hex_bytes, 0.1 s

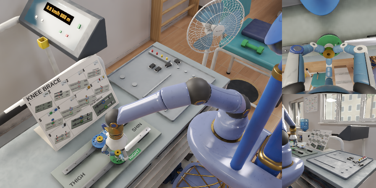R -92 1075 665, 0 100 0, 98 0 18, 25, tips 0 -21 132, 17 10 132, -17 10 132. Base. Camera 1138, 1 72 69, 100 -1 0

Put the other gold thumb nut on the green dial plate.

8068017F87FF80078EEE6800800800800800800800800800800800800
